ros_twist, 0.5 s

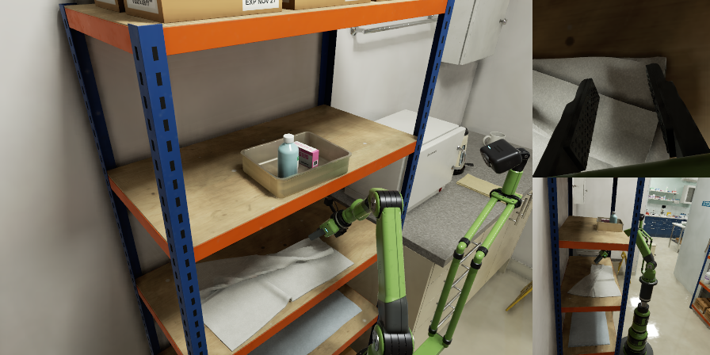R 473 -217 999, 64 19 -75, 19 -98 -8, 45. Camera -253 595 1875, 67 -54 -50, -63 -78 -1

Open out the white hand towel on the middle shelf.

twist: {linear: {x: -0.091, y: -0.026, z: 0.012}, angular: {x: -0.16, y: 0.12, z: -0.08}}
gripper: {position: 0.045}
